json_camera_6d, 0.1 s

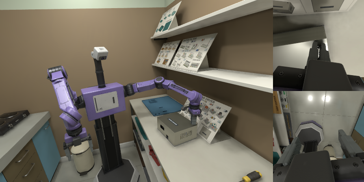R -285 317 634, 8 95 30, -88 21 -43, 94. L 433 241 942, 8 95 30, -1 30 -95, 7. Base. Camera 682, -8 -95 -30
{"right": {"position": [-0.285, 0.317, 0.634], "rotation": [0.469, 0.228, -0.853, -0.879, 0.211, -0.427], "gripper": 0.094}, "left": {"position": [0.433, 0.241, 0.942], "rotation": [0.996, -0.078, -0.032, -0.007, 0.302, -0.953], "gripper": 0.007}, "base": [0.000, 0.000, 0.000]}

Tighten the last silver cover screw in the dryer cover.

{"right": {"position": [-0.285, 0.318, 0.634], "rotation": [0.469, 0.229, -0.853, -0.879, 0.211, -0.427], "gripper": 0.094}, "left": {"position": [0.433, 0.241, 0.942], "rotation": [0.786, 0.121, -0.606, -0.613, 0.286, -0.737], "gripper": 0.000}, "base": [0.000, 0.000, 0.000]}
